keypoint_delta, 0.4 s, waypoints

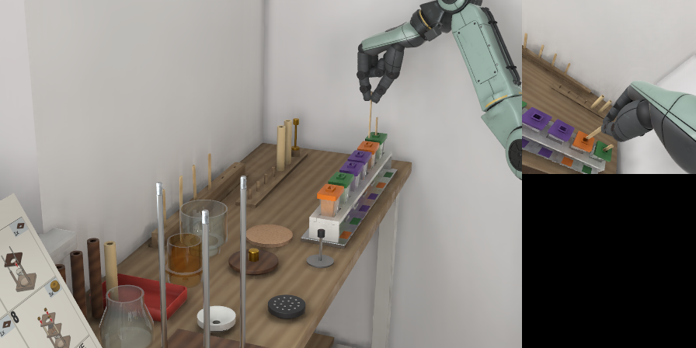R 235 475 1728, -13 99 9, -89 -15 44, 0, tips 20 49 148, 22 64 150, 8 54 76, -14 52 68. Base. Camera 681, 0 35 94, 100 -1 0

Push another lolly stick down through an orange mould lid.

R500507497503501502495499505t504515495i502486495m500499501r500499500 B500500500
